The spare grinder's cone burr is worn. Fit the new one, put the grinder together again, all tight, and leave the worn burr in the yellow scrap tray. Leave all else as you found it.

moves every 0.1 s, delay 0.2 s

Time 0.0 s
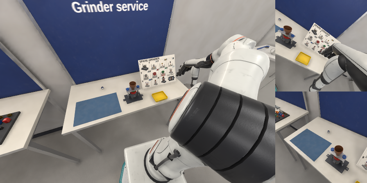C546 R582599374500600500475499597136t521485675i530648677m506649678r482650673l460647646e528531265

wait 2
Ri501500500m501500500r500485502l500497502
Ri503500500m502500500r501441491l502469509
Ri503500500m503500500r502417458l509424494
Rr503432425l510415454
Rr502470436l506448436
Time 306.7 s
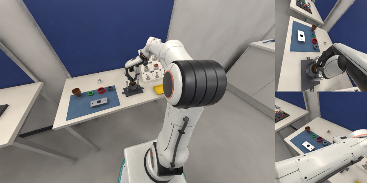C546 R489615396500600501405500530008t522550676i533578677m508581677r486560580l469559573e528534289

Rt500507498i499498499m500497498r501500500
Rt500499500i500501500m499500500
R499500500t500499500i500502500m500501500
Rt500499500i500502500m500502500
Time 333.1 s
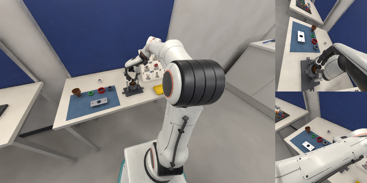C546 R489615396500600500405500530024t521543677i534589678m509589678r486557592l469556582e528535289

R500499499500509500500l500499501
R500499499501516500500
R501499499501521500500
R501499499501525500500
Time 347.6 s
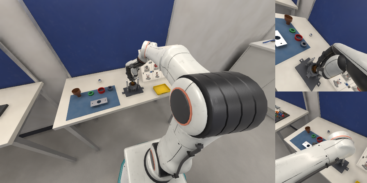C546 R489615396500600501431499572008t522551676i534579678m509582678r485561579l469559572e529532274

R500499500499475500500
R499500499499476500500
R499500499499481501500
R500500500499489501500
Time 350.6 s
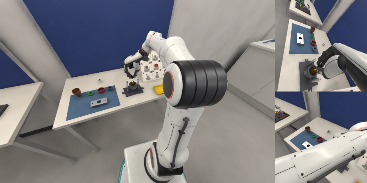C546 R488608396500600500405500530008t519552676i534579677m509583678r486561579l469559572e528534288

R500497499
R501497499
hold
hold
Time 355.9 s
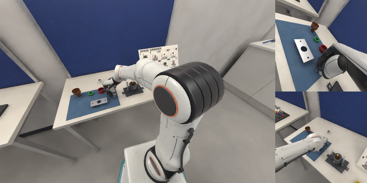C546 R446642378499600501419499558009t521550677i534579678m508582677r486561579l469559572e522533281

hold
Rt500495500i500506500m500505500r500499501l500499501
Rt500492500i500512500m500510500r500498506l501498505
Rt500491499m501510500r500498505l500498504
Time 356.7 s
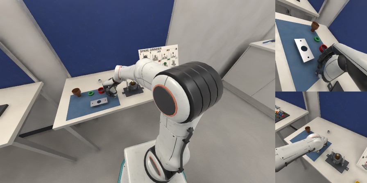C546 R446643378500600500419499558032t521540676i534592678m509594678r486558586l469557577e522533282

Rl501500502
Rt500502500i500499500m500499500r500499503l501499503
Ri500500501m500500501
Ri500500501m500500501
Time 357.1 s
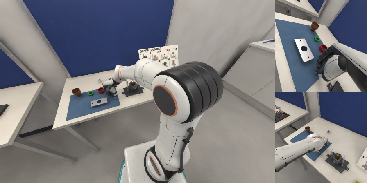C546 R446643378500600500419500558029t521540677i534591678m509591678r486558592l470556583e522533282

Rt500502500i500501500
Rt500501500i500501499m500500499
R501497499
R501493499
R501490500t500499500
R501489500
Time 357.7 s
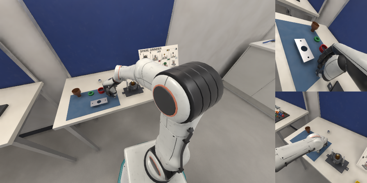C546 R446643378500600500419500558028t521542677i534591678m509591678r486557594l470555584e522533281

R501489500m500501500
R501489500
R501492500
hold
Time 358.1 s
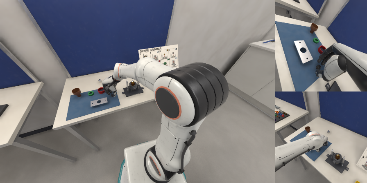C546 R446638378499600501419499558029t521541677i534591678m509591678r486557594l470555584e523533280

hold
hold
R501492499t500499500i500501500m500501500
R500484499t500498500i500502500m500502500
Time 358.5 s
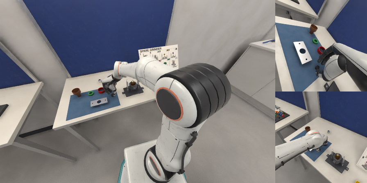C546 R446637378500600500419499558029t521541677i534591678m509592678r486557594l470555584e523533279

R500474499
R502468500t500498500i500502500m500502500
R508464502
R515463506i500502500
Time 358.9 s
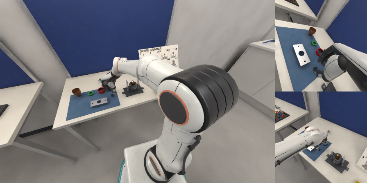C546 R446630378499600501419499558032t521540677i534593678m509594678r486557594l470555584e524533277

R523466510499499500500
R529471512499498500500t500499500m500501500
R531473513
R532473513500498499500t500498500
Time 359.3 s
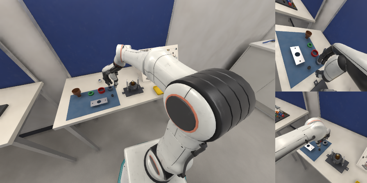C546 R453614381499600500418499557035t521538677i534595678m509595678r486557594l470555584e527532274

R533479514
R536485516
R539492516
R540497516
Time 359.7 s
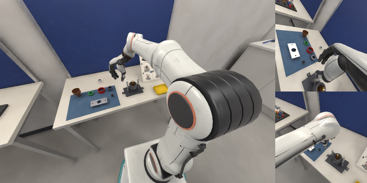C546 R467604387499600501417499555037t521537677i534595678m509596678r486557594l470555584e528532274

R539503515
R536508514
R525516510
R513521505
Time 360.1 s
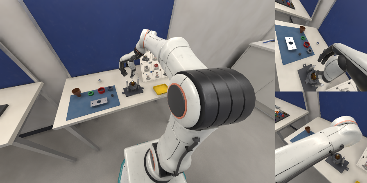C546 R483603394499600501417499555038t521536677i534595678m509596678r486557594l470555584e528532277

R504520501
R501513501
R501506500
R501501499500500500500
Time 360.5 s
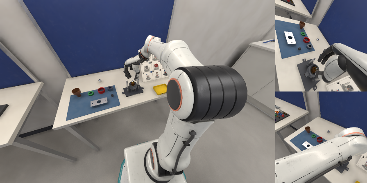C546 R488611396499600500417499555038t521536677i534595678m509596678r486557594l470555584e528533280

R500499499
hold
hold
hold
R501501500
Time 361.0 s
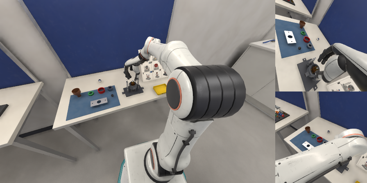C546 R488613396500600500417500555038t521536677i534595678m509596678r486557594l470555584e528533280

R501503500t501501500i500501500
R500507499i500500501
R500508499i500501500
R501509499i500499500
R502510499
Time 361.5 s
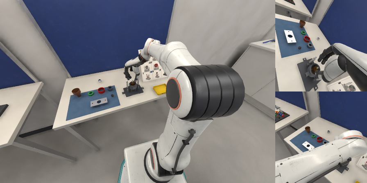C546 R488615396500600500417500555037t521537677i534596678m509596678r486557594l470555584e528533281

R501511499t500505499i500497500m500498500r500500499l500500499
R501511499t500501500i500499500m500499500r500499500l501500500
R501510499t500506499i500498500m500497500r500500499l500500499
R501507499t500499500i500501500m500500501r500500501l500500501
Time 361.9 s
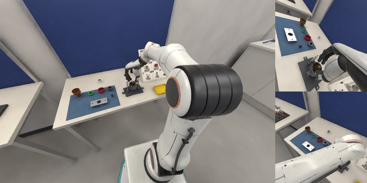C546 R489619396500600500417500555035t522538676i534595678m509595678r486557594l470555584e528533281

R500504500
R500503500i500501500m500501500
hold
hold
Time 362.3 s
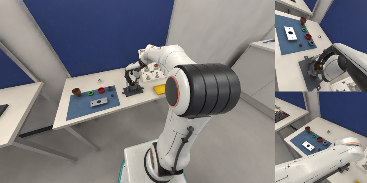C546 R489623396500600500417500555033t522540676i534595678m509594678r486557594l470555585e528533282

hold
Rt500504500i500496500m500495500
hold
Ri500501500m500495500
Rt500503500i500502500m500495500
Rt500498500i500503500m500495500
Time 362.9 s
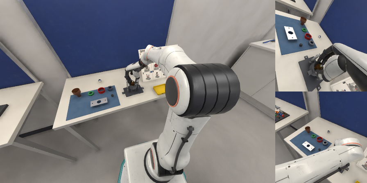C546 R489623396500600500417500555028t522542676i534592678m509591678r486557594l470555585e528533282

Rm500495500
Rt500503500i500498500m500498499r500500499l500500499
Rt501510498i499495499m500497498r500500496l501500496
Rt500509498
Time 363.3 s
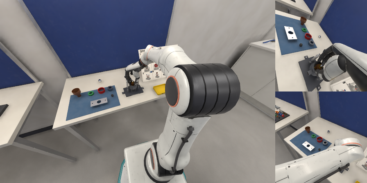C546 R489623396500600500417500555028t522541676i534595678m509586678r486557594l470555585e528533282

Rt500505499r500500496l501501496
R500499499r500500496l501501496
Rr500500496
R500499499r500501496l500501497
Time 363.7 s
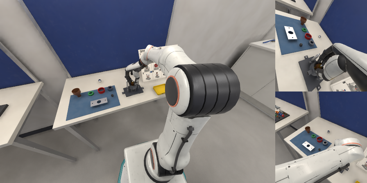C546 R489623396500600500417500555022t522545676i533590677m509586678r486557590l470556581e528533282

hold
R500498499r499502498
hold
Rr500501500l500500501
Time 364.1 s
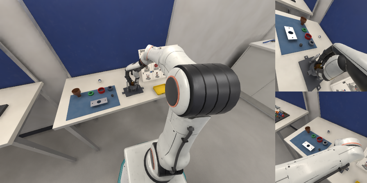C546 R489623396500600500417500555022t522545676i533590677m509586678r486558585l470557577e528533282

hold
Rr500500501
hold
R501499500
R501498500
R500497499
R500497499r500500501l501500501
